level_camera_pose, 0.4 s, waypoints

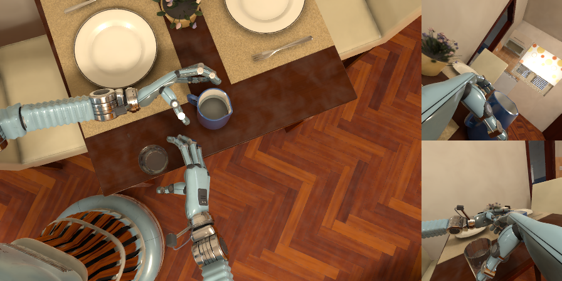R -106 1044 67, -75 61 26, 24 -12 96, 108, tips 17 23 127, 25 155 128, 6 155 127, -12 156 122, -28 155 103. L -24 1041 237, 78 24 -58, -60 5 -80, 108, tips 16 -24 127, 25 -155 128, 7 -156 128, -11 -156 122, -27 -152 106. Camera 1148, 0 99 12, 100 0 0
R474761267425561526524488596108t500500500i500500500m500500500r500500500l500500500 L494760309578524442440505420108t500500500i500500500m500500500r500500500l500500500

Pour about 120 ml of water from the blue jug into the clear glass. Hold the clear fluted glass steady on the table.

R480747264425561526524488596108t499500500l500501499 L488740310578523442440505420108t500501499i500500499m500499500l499497497
